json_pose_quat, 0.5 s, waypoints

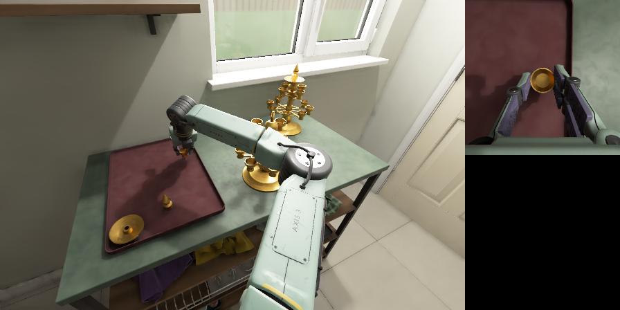R 862 189 61, 43 21 -88, 44 -90 0, 36. Base. Camera 242 -1 521, 79 -1 -62, -1 -100 0
{"arm": {"position": [0.862, 0.189, 0.061], "rotation": [0.055, -0.943, -0.222, -0.242], "gripper": 0.036}, "base": [0.000, 0.000, 0.000]}

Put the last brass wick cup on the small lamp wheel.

{"arm": {"position": [0.780, 0.085, 0.180], "rotation": [0.050, -0.946, -0.211, -0.240], "gripper": 0.027}}
